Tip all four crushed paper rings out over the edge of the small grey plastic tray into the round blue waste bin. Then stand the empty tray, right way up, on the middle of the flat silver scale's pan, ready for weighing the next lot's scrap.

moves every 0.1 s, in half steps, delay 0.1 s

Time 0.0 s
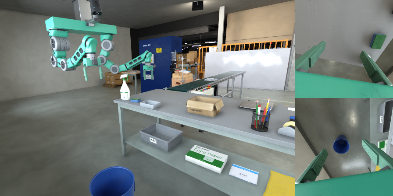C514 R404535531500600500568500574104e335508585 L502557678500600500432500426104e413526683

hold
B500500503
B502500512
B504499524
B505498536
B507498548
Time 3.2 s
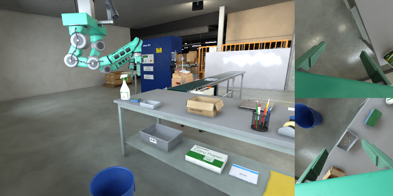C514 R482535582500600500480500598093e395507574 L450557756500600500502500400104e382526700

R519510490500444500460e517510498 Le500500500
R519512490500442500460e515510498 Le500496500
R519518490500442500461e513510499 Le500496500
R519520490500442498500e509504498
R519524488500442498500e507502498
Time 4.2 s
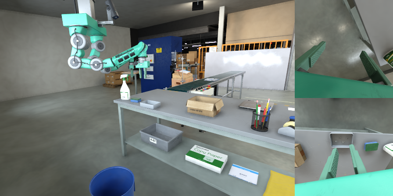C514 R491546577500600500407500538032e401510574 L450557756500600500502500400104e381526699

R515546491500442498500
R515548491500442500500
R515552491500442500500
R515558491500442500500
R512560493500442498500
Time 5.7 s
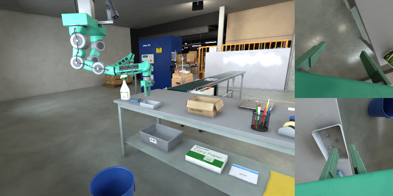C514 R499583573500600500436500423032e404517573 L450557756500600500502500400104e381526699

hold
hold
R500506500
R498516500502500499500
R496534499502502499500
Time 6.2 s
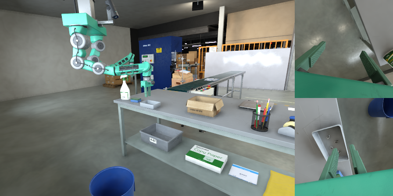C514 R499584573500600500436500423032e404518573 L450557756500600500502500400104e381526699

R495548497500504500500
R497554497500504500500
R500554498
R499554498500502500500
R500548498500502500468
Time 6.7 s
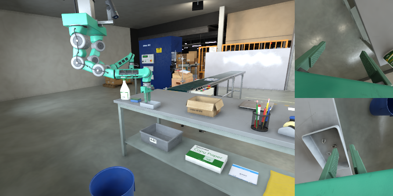C514 R498598573500600501434500425032e404521572 L450557756500600500502500400104e381526699

R500534500
R500522500
R500510500
R500504500
hold
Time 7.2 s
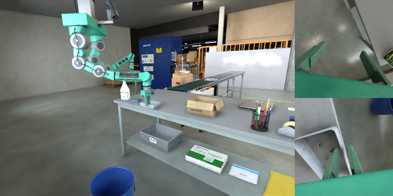C514 R498603573500600501434501425019e405523572 L450557756500600500502500400104e381526699

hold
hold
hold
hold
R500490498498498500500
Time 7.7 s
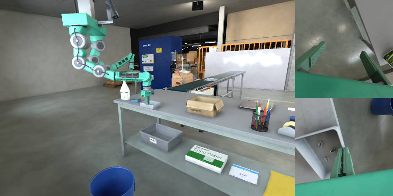C514 R498603573500600501434501425002e405523572 L450557756500600500502500400104e381526699

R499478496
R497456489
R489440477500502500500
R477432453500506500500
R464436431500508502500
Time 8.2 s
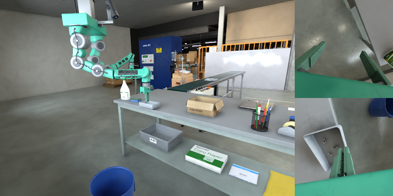C514 R496592568501600500433500426004e401521571 L450557756500600500502500400104e381526699

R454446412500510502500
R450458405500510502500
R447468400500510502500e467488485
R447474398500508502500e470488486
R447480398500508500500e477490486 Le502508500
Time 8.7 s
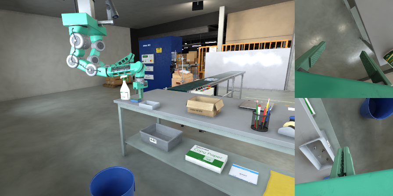C514 R483581544500600500427500431003e392518567 L450557756500600500502500400104e381525699

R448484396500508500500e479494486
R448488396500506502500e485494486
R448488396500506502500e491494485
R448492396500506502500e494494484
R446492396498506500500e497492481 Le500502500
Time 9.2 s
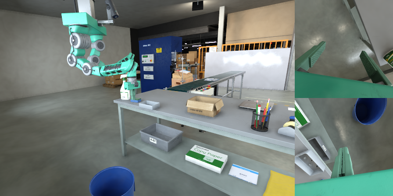C514 R470577517500600500423501436000e388517563 L450557756500600500502500400104e382526700

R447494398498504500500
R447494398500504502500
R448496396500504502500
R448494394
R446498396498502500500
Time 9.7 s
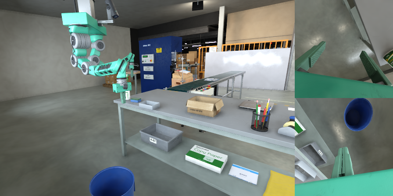C514 R457576490500600501421500438000e389515556 L450557756500600500502500400104e382527700

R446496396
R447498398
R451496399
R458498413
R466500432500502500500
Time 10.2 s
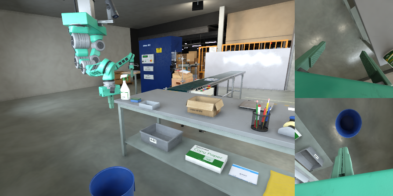C514 R445575467500600500421500439000e391513546 L450557756500600500502500400104e382527700

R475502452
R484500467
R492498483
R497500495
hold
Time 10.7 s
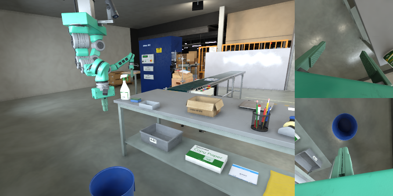C514 R440575457501600500420501439000e392511538 L450557756500600500502500400104e382527700

hold
hold
R504498507498500501532
R509498521
R520496542500498500500
R531496559
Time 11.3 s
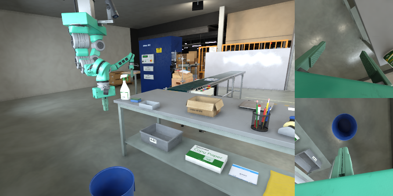C514 R442575460500600499420499439000e392512542 L450557756500600500502500400104e382527700

R540494578500496500500
R548494595
R550494603500496500500
R552496604502496500500
R551496601502496500500
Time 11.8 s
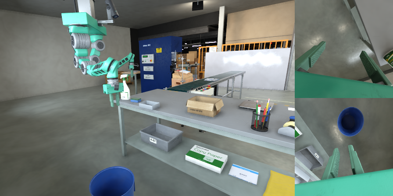C514 R452573482500600499422499437032e389515554 L450557756500600500502500400104e382527700

R553496602502496500500
R552498604502496500500
R552500604500496500500
R552500604500496500500
R552502604502496500500
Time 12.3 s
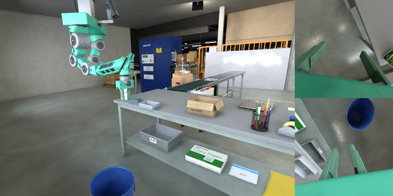C514 R464573506500600499424499434032e388516561 L450557756500600500502500400104e382527700

R552502604502496500500
R553504602502496499500
R552508604502494499500
R550510603
R553510602500496500500
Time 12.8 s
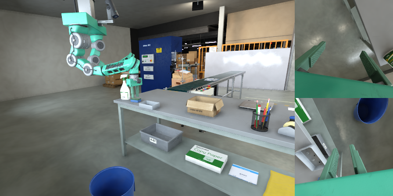C514 R479574535500600499428499431032e390519567 L450557756500600500502500400104e382527700

R551514601500494500500
R551520599500494500500
R548526597502494499500
R543528583502494499500
R533530564500494498500e524498512 Le500502500
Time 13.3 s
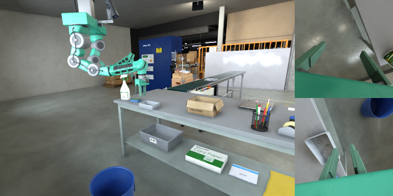C514 R491579561499600499431499428032e398520570 L450557756500600500502500400104e382527700

R522526543
R512520526500496500500
hold
hold
hold
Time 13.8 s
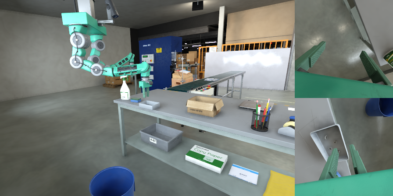C514 R495584569499600499433499426032e401520572 L450557756500600500502500400104e382527700

hold
hold
R502512500502500499500
R502526500
R500548498502498499500
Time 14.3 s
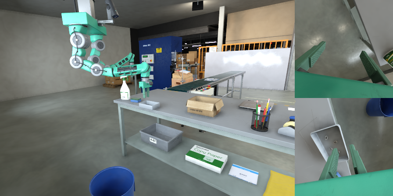C514 R495586569500600500433500426032e401520572 L450557756500600500502500400104e382527700

R503562497500496498500
R501568496
R500560498500498500468
R500546500
R500532500
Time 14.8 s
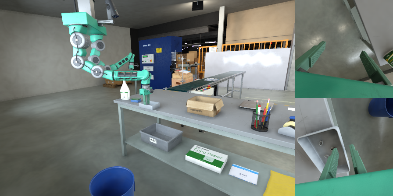C514 R496601568500600500435500424032e402524571 L450557756500600500502500400104e382527700

R500516500
hold
R502500500
hold
hold
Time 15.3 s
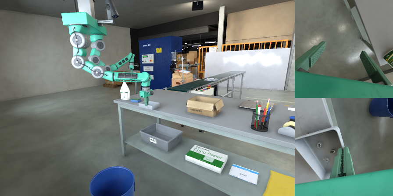C514 R496603568500600500435500424002e402524571 L450557756500600500502500400104e382527700

hold
hold
R498490500
R498478500
R498456500
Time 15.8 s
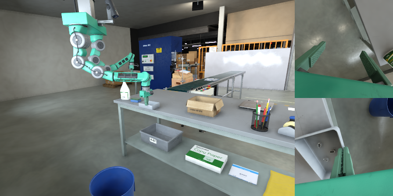C514 R496601568500600500435501424002e402524571 L450557756500600500502500400104e382527700

R499438498
R500414494
R493408486
R480422458500504500500
R462450429
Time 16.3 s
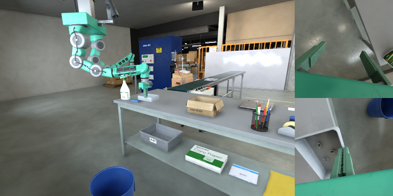C514 R495583566501600500435501424002e400521571 L450557756500600500502500400104e382527700

R449476407500506502500
R447490400500506502500
R449496401500506502500
R449496401500506500500
R449498401500506500500
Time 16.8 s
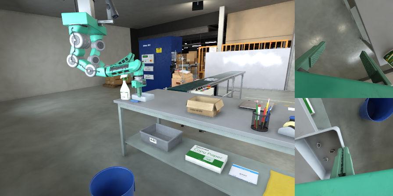C514 R481578540501600501431501428002e390520567 L450557756500600500502500400104e382527700

R449498399498506500500
R451496401498504501500
R449496401500506502500
R449498401500506500500
R449496401498506500500
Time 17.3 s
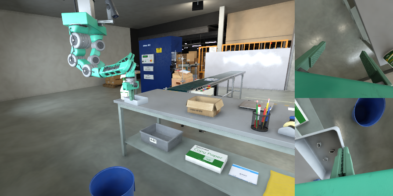C514 R469578517500600501427501431002e388520564 L450557756500600500502500400104e382527700

R449496401498506500500
R449496401500506500500
R449496399500506500500
R449496399
R451496401498504501500
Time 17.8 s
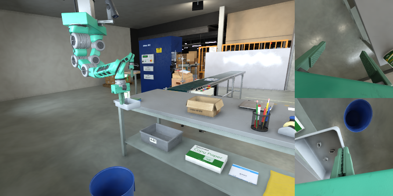C514 R457577491501600501424501435002e388519558 L450557756500600500502500400104e382527700

R450496403498506501500
R450496403500506500500
R452496405500506500500
R457496415
R466496432498504500500
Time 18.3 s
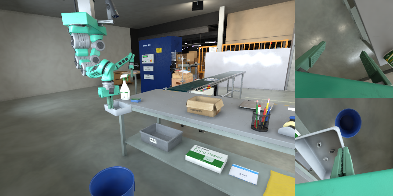C514 R444576466500600501421500438002e391516546 L450557756500600500502500400104e382527700

R476498455
R484500473
hold
R499498496500502500500
hold
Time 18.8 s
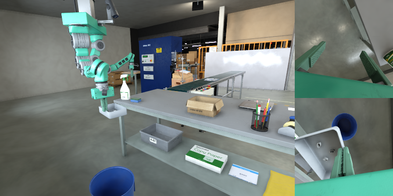C514 R440576457500600500420500440002e392515539 L450557756500600500502500400104e382527700

hold
hold
R500502502 L500502500
R500510500e500492500 L500508500
R500518500e502494499 L500518500e498510500
R500518500e502502499 L500518500e498512500
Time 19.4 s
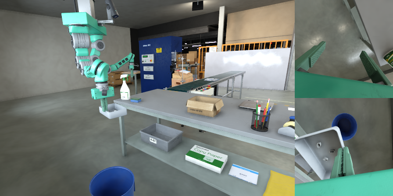C514 R440577457500600500420500440002e392514539 L450558756500600500502500400104e381528699

R500514500e500510500 L500514500e500512500
R500506500e500510500 L500506500e500508500
R500508500e502510500 L500510500e500510500
R500508500e502510499 L500510500e500510500
R500508500e502508499 L500510500e501510502
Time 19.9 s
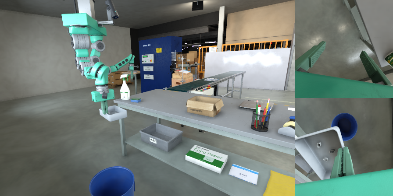C514 R440580457500600500420500440002e392516539 L450561756500600500502500400104e381531699

R500510500e502510499 L500510500e502510500
R500510500e502510499 L500510500e500510500
R500510500e502510499 L500510500e500510500
R500508500e502510499 L500510500e500510500
R500510500e502510500 L500512500e500510500
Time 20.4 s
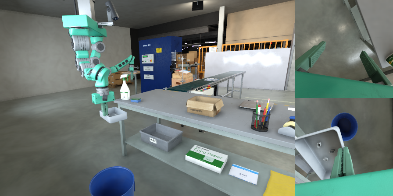C514 R440583457500600500420500440002e392519539 L449564756500600500502500400104e381533699

R500508500e502510500 L500508500e502510500
R500510500e502510499 L500510500e501512502
R500512500e502512499 L500512500e500512500
R500514500e502512499 L500514500e500510500
R500510500e502510499 L500510500e500508500
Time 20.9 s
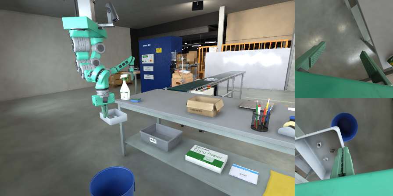C514 R440586457500600500420500440002e392522539 L450567756500600500502500400104e381536699

R502508500e502510499 L500510500e500510500
R502510500e502510500 L500510500e500512500
R500510500e502510500 L500510500e502512500
R498510500e500510500 L500510500e501510502
R500510500e500510498 L500512500e500510500
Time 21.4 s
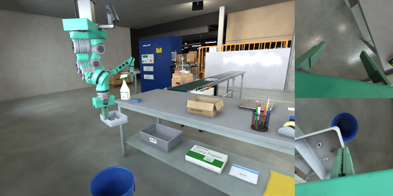C514 R440588457500600500420500440002e392524539 L450569756500600500502500400104e381539699

R500510500e502510499 L500510498e500510500
R500510500e502510499 L500510498e500510500
R500508500e500510500 L502508500e500510500
R500510500e502510500 L500512500e500510500
R500510500e502510499 L500510500e500510500
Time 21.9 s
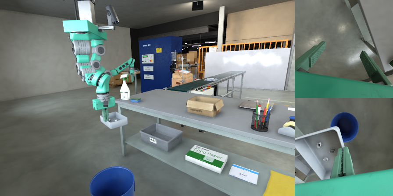C514 R440591457500600500420500440002e392527539 L450572756500600500502500400104e381541699

R500508500e502510499 L500510500e500510500
R500510500e502510499 L500510500e500510502
R500510500e502510500 L500510500e500510500
R500512500e502510499 L500512500e500510500
R500508500e502510499 L500510500e500510500
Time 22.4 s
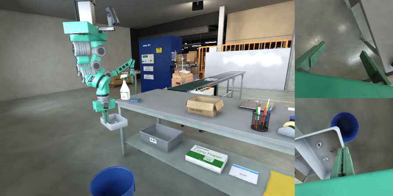C514 R440594457500600500420500440002e392530539 L450575756500600500502500400104e381544699

R500508500e502510499 L500508500e500510500
R500510500e502510500 L500510500e500510500
R500510500e502510499 L500510500e500510500
R500508500e502510499 L500510500e500510500
R500510500e502510499 L500510500e500510500
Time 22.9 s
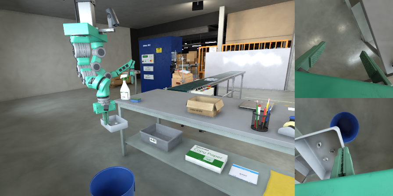C514 R440596457500600500420500440002e392532539 L450577756500600500502500400104e381547699

R500510500e502510500 L500510500e500510500
R500510500e502510500 L500510500e500510500
R500510500e502510499 L500510500e500510500
R500510500e502510499 L500510500e500510500
R500508500e502510500 L500510500e500510500
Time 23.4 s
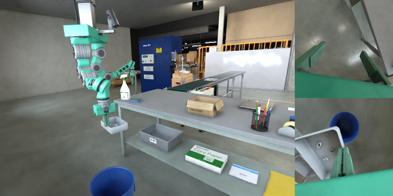C514 R440599457500600500420500440002e392535539 L450580756500600500502500400104e381549699

R500506500e502508500 L500508500e500510500
R500508500e502508499 L500508500e500508500
R500508500e502508499 L500508500e500508500
R500510500e502510499 L500512500e500510500
R500510500e502510500 L500512500e500510500
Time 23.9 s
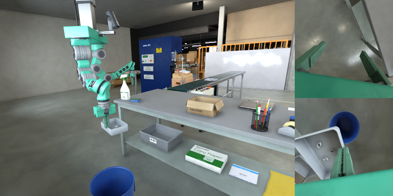C514 R440601457500600500420500440002e392537539 L450582756500600500502500400104e381551699

R500510500e502510500 L500510500e500510500
R500508500e502508499 L500506500e500508500
R500508500e502508499 L500508500e500508500
R500506500e502508499 L500508500e500508500
R500508500e502508499 L500508500e500508500
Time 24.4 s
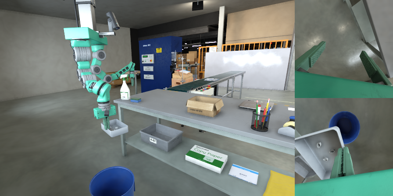C514 R440603457500600500420500440002e392539539 L450584756500600500502500400104e381553699

R500508500e502508499 L500508498e500508500
R500508500e502508499 L500508500e500508500
R500506500e502508500 L500508500e500508500
R500506500e502508500 L500508500e501508502
R500510500e502508499 L500510500e500510500
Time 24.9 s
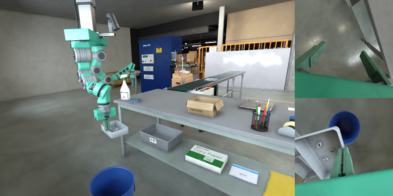C514 R440605457500600500420500440002e392541539 L449587756500600500502500400104e381555699

R500512500e502510499 L500512500e500510500
R500510500e502510499 L500510500e500510500
R500508500e502510500 L500508500e502510500
R500510500e502510500 L500510500e500510500
R500510500e502510499 L500510500e500510500
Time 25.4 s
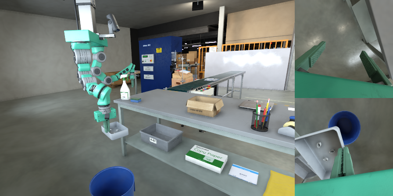C514 R440608457500600500420500440002e392543539 L450589756500600500502500400104e381558699

R500508500e502510499 L500510500e500510500
R500508500e502510499 L500508500e502510500
R500512500e502510499 L500512500e500510500
R500512500e502510499 L500512500e500510500
R500508500e502510499 L500510498e500510500
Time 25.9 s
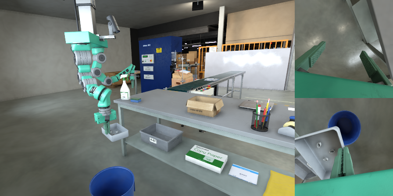C514 R440611457500600500420500440002e392547539 L450592756500600500502500400104e381561699

R500510500e502510500 L500510498e500510500
R500510500e502510500 L500510500e500510500
R500510500e502510499 L500510500e500510500
R500506500e502508499 L500508500e501508502
R500506500e502508499 L500508500e501508502
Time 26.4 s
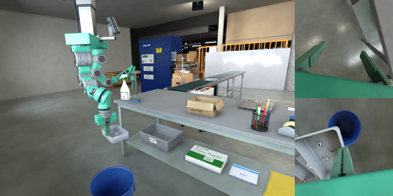C514 R439613457500600500420500440002e392549539 L450594756500600500502500400104e381564699

R500510500e502510500 L500510500e500510500
R500512500e502510499 L500510500e500510500
R500510500e502508499 L500510500e500508500
R500506500e502508499 L500508500e500508500
R500506500e502508500 L500508500e500508500
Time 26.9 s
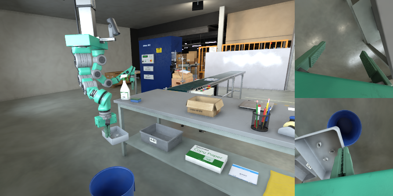C514 R440616457500600500420500440002e392551539 L450597756500600500502500400104e381566699

R500508500e502508500 L500508500e500508500
R500508500e502508499 L500508500e500508500
R500508500e502508499 L500508500e502508500
R500506500e502508500 L500506500e502508500
R500508500e502508500 L500510500e500510500
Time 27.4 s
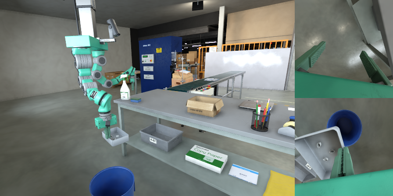C514 R439618457500600500420500440002e392553539 L450599756500600500502500400104e381568699

R500510500e502510499 L500510500e500510500
R500508500e502510499 L500510500e500508500
R500506500e502508499 L500506500e500506500
R502506500e502506500 L500508500e500508500
R500508500e502506499 L500508500e500508500
